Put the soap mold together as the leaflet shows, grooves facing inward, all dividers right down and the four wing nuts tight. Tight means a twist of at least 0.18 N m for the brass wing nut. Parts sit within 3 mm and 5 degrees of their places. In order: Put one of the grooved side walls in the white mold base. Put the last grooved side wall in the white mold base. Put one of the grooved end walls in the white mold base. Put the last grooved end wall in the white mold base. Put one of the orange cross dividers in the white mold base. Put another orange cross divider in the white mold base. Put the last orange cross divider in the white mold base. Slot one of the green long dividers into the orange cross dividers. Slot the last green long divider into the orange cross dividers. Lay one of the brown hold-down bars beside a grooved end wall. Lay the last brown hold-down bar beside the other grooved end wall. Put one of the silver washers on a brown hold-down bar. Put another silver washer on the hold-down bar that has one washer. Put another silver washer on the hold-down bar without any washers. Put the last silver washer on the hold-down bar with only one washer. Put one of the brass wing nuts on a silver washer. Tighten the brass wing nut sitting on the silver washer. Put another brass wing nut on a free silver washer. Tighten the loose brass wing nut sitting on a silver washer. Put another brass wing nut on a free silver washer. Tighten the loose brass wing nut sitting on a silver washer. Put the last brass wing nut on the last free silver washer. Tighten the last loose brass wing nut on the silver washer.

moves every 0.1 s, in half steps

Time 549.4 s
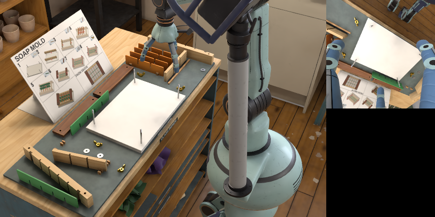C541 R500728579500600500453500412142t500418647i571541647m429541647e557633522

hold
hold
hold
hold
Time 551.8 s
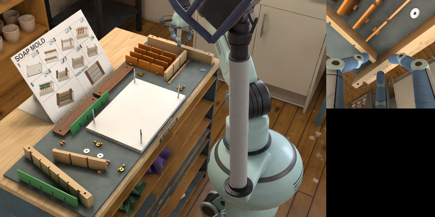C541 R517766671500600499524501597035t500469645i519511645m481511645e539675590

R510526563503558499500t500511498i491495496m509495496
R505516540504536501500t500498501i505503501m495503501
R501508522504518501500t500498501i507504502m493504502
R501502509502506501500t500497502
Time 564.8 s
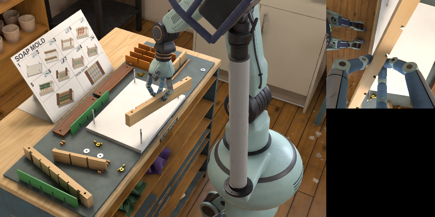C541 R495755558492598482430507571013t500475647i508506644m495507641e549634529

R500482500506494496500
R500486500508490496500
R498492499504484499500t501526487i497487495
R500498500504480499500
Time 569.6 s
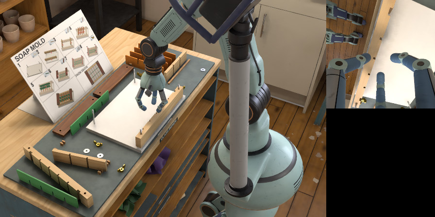C541 R486763551497599490425504566044t500470647i526515646m474515647e541637531

R416484424502550494500
R411490420501554496500
R408494419501554496500
R408498419501554496500
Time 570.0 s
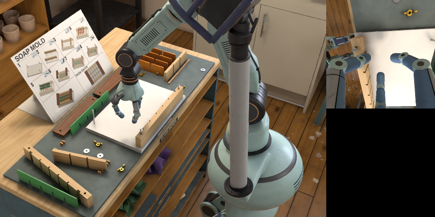C541 R467761534498600493457505590044t500470647i526515646m474515647e532639528

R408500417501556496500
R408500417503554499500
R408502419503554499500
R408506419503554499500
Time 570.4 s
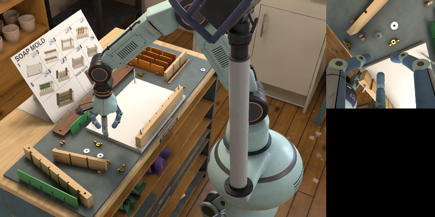C541 R447761516499600496497504600044t500470647i526515646m474515647e519646523

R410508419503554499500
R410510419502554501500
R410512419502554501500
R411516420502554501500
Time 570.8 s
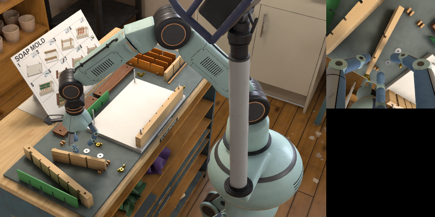C541 R427763499499600499537501593044t500470647i526515646m474515647e504657514

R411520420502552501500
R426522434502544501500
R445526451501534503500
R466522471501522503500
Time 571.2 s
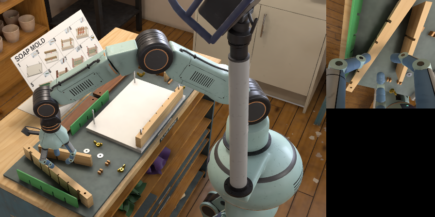C541 R413767486500600501563500578044t500470647i526515646m474515647e492672506

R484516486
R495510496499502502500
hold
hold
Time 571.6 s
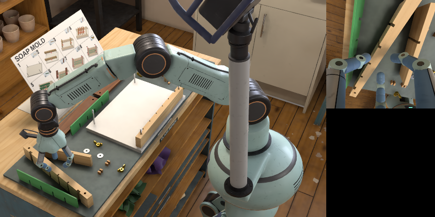C541 R411769485499600501565500576044t500470647i526515646m474515647e490675504

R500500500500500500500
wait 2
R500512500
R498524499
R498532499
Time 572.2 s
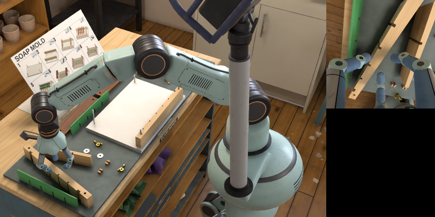C541 R411772485499600501565500576044t500470647i526515646m474515647e489676504

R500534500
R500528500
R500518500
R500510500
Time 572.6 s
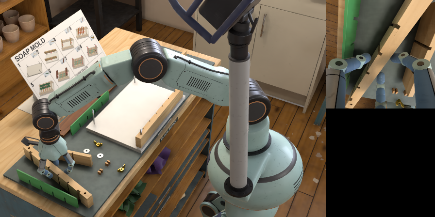C541 R411777485499600501565500576044t500470647i526515646m474515647e487679504

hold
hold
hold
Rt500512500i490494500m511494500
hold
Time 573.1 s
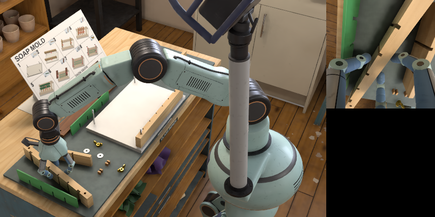C541 R411778485499600501565500576040t500472647i524514647m476514647e487679504

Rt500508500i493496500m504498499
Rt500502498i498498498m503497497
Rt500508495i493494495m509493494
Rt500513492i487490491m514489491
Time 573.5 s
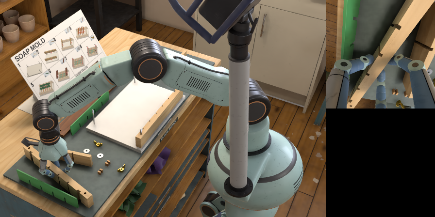C541 R411778485499600501565500576027t500477647i517511645m483511645e487679504

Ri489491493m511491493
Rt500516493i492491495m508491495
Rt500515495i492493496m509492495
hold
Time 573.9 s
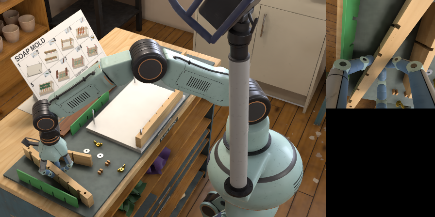C541 R411778485499600501565500576019t500477646i511510643m490510643e487679504

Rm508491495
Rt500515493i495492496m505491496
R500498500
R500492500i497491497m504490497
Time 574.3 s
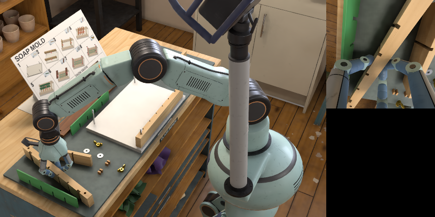C541 R411778485499600501565500576016t500477647i509510642m492510642e487679504

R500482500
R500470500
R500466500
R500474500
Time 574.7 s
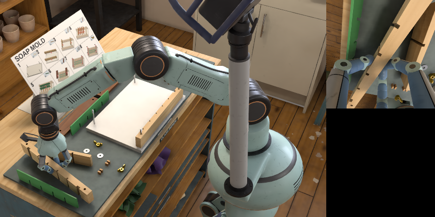C541 R411772485499600501565500576016t500477647i509509642m492510643e489676504

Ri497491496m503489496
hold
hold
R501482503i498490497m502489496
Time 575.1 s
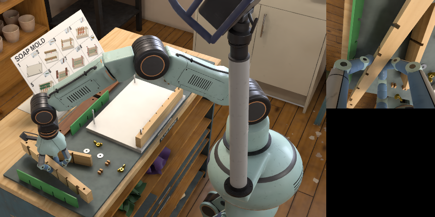C541 R411771485499600501565500576016t500477647i509509642m492509643e489676504

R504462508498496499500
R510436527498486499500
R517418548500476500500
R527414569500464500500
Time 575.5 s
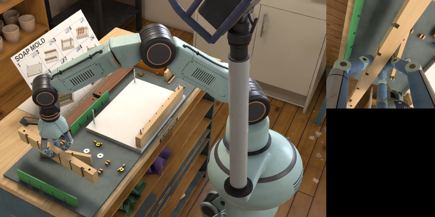C541 R413759490499600500557500582016t500476647i509509642m492509643e494668508

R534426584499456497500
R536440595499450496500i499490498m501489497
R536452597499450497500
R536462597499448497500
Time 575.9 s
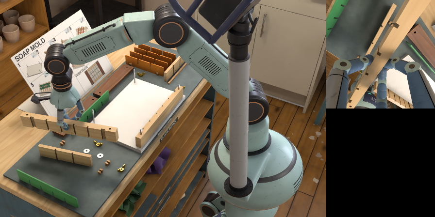C541 R422745513500600499519501598016t500476647i509508643m492508643e503657517

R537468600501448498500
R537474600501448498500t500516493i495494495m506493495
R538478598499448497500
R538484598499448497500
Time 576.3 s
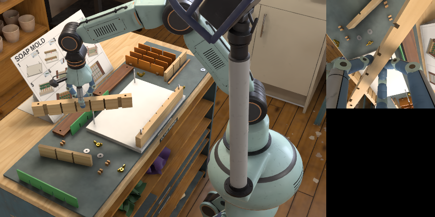C541 R430740534501600499480502598016t500476647i508509642m493509642e511652526

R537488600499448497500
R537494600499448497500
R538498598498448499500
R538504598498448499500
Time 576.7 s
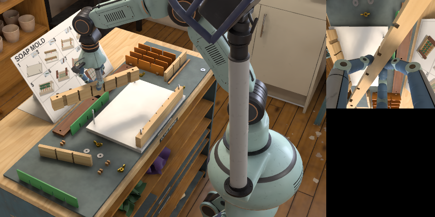C541 R439739556502600498444503583016t500477647i508509642m493509642e516649533

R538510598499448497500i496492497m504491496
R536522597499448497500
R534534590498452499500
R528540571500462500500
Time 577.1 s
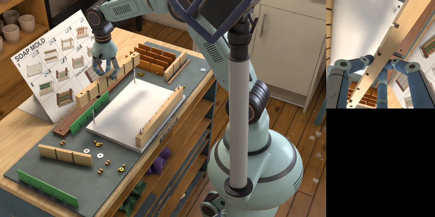C541 R447745576504600497418505557015t500477647i508509642m493509642e517651541

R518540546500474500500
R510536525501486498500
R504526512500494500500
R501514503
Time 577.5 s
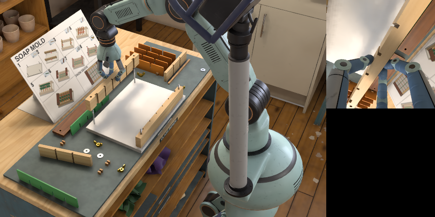C541 R449752581504600497413505548015t500477647i508509642m493509642e515653545

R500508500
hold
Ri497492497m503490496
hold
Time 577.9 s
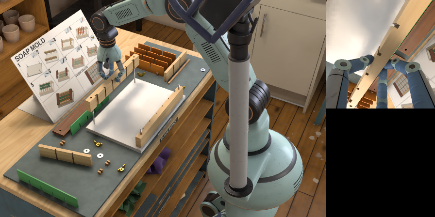C541 R449753581504600498413505549015t500477647i508509642m493509642e515654545

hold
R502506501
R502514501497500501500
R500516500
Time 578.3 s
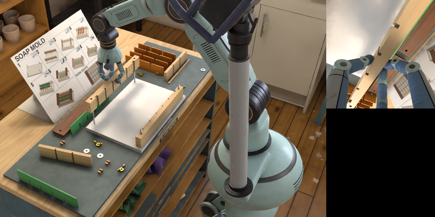C541 R449755581503600497413505549015t500476647i508509642m493509642e514654546

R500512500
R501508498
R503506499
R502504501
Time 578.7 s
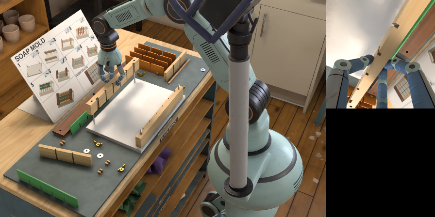C541 R449757581503600497413504549015t500476647i508509642m493509642e514655546

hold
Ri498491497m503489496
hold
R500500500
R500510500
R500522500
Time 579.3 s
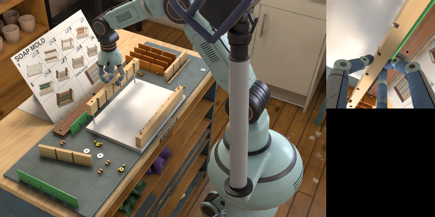C541 R449758581503600497413504549015t500476647i508509642m493509642e513655547

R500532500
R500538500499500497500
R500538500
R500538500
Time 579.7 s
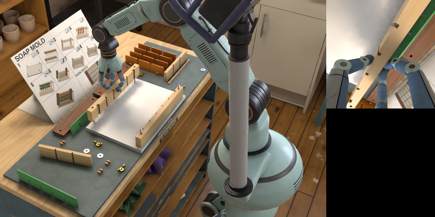C541 R449766581504600496413506549015t500476647i508509642m493509642e510659548

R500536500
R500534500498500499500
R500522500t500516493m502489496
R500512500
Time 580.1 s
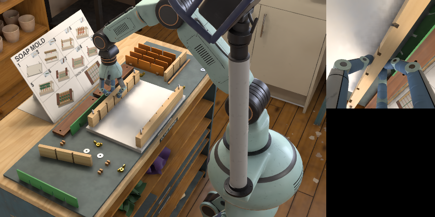C541 R449773581505600495413507548015t500476647i508509642m493509642e508662550

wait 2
R500502500t500512495i498495498m501492498
Rt500504498i500498499m500497499
Rt500499500i501501500m499501500
Rt500497500i503502500m497502500
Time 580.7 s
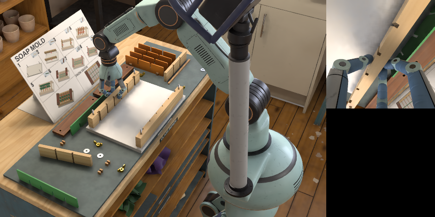C541 R448774582505600495413506548017t500475647i508510642m493510642e507662550

Rt500495500i505502501m495502501
Rt500493500i514505503m485505503
Rt500496500i513504504m485504504
Rt500499500i511503503m488503503
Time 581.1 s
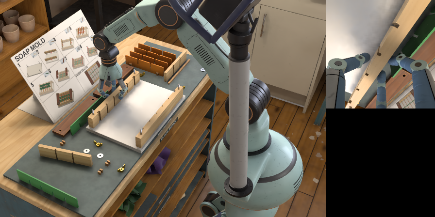C541 R449774581505600495413507548039t500468647i521514645m479514645e507662550

R500496500t500501500
R500482500i503501501m497501501
R499466497t500501500
R497456490502504501500
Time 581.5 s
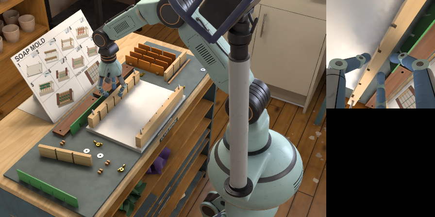C541 R448770581505600495413506548043t500469647i525515646m475515646e509660549

R490454480503510499500i501500500m499500500
R477460452503524499500
R464464422502538501500
R456472402504548501500
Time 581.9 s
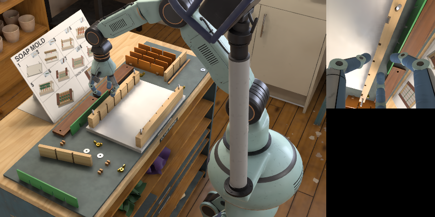C541 R443761568504600497426505567044t500470647i526515646m474515646e510656543

R451478392504554501500
R449484391502554501500
R451490392502554501500
R450496389504556501500
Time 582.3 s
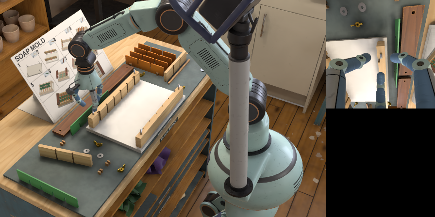C541 R431757544502600498459502591044t500470647i526515646m474515646e507656533

R450500389503556503500
R451506392501556503500
R451510392501556503500
R452520394501552504500
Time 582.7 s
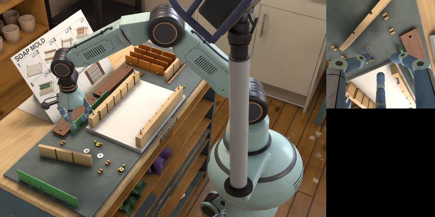C541 R420759521501600500500500600044t500470647i526515646m474515646e500661523

R455530399501550504500
R466538427501538503500
R480540455499522502500
R490530480499512502500
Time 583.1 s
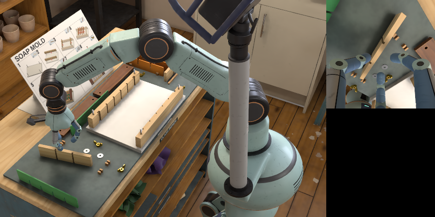C541 R414767506499600500524500597044t500470647i526515646m474515646e493669515

R498516493
hold
R500502500
hold
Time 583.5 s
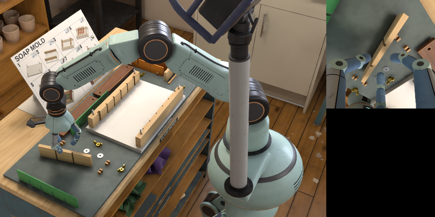C541 R414768506499600501525500597044t500470647i526515646m474515646e492670515

hold
R501512503
R501526503
R500534500
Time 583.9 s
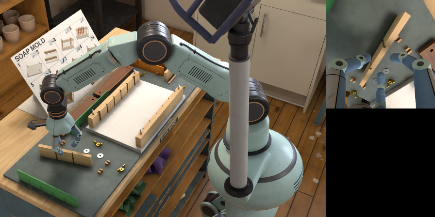C541 R414771506499600500525500597044t500470647i526515646m474515646e491671515

R500536500
R500530500
R500522500
R500512500
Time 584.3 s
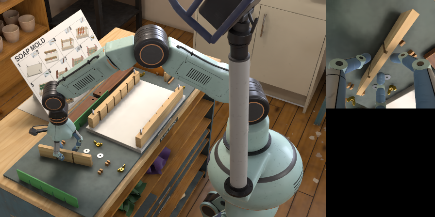C541 R414778506499600501525500597044t500470647i526515646m474515646e490674515

hold
hold
Rt500506500i495497500m505497500
Rt500513500i490494500m510494500
Rt500513500i490494500m510494500
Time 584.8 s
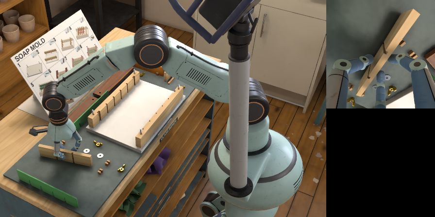C541 R414778506499600501525500597029t500479647i520512647m480512647e489674515

Rt500513500i490494500m510494500
Rt500506500i491495500m509495500
Rt500500499i495497500m505497500
Rt500504498i498498499m502498499
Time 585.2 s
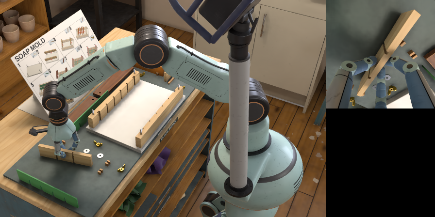C541 R414778506499600500525500597015t500483648i512508647m488508647e489674515

Rt500510496i494495495m506495495
Rt500515494i488492492m512492492
Rt500517492i485490490m515490490
hold
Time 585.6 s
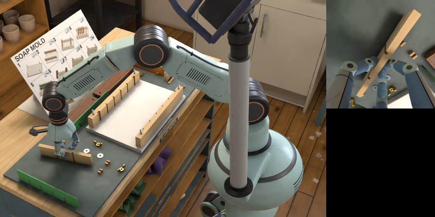C541 R414778506499600501525500597007t500485647i506508644m494508644e489674515

R500498500i490490493m510490493
R500492500
R500484500
R501472498
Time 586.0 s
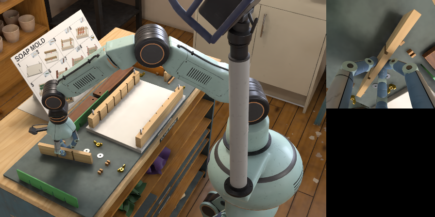C541 R414776506499600501525500597007t500485647i506508644m494508644e490673515

R501466498
R500476500
hold
hold
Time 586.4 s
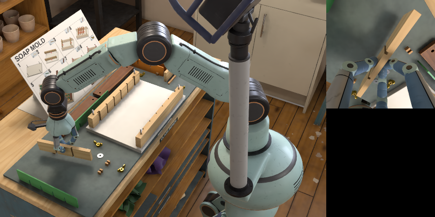C541 R414772506499600500525500597007t500485647i506508644m494508644e491671515

hold
R504482506
R515464518
R535450544497504501500
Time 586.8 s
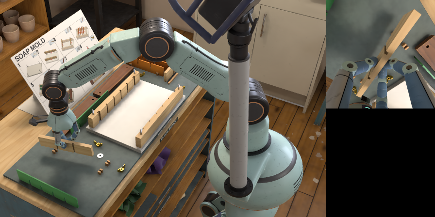C541 R416767509499600500525500597007t500485647i506508644m494508644e493668516

R556446569497506501500
R569446586497506501500
R574454592498508499500
R576462597498508499500
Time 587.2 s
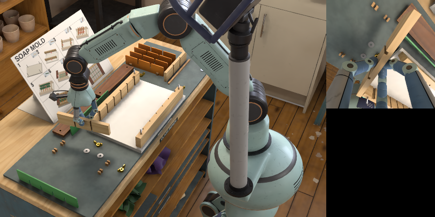C541 R431756527497600498530503595007t500485647i506508644m494508644e507654524

R578468597498508499500
R580474598498508499500
R580476598498506499500
R580480598498506499500
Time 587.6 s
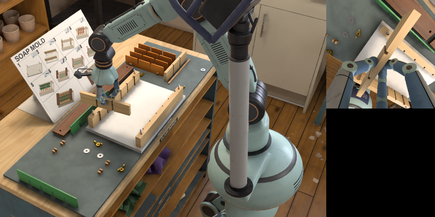C541 R449751548496600496535505593007t500485647i506508644m494508644e521645531

R581484601498508499500
R581488601498508499500
R581492601498508499500
R579498600498508499500
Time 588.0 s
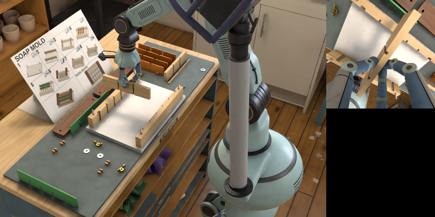C541 R466748570495600494541507591007t500485647i506508644m494508644e532641536

R579502600499508497500
R579512600499508497500
R579524596498508499500
R564536578
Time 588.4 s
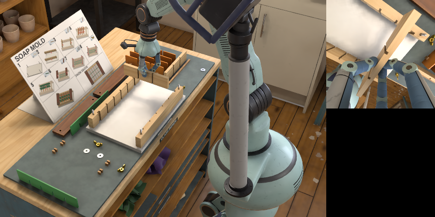C541 R484752590494600492546509588007t500485647i506508644m494508644e536641542

R547542559500504500500
R526538535
R512528515
R505520504
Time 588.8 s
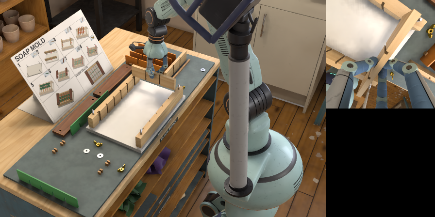C541 R489759597494600492547509588007t500485647i506508644m494508644e535644548

R502510501
R500504500
hold
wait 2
R500506500
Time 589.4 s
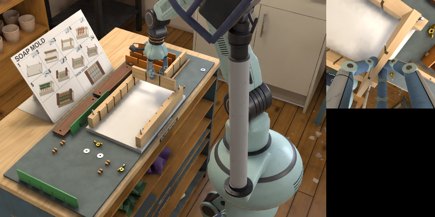C541 R489760597494600493547509588007t500485647i506508644m494508644e534644549

R500510500
R500514500
R500512500
R500508500
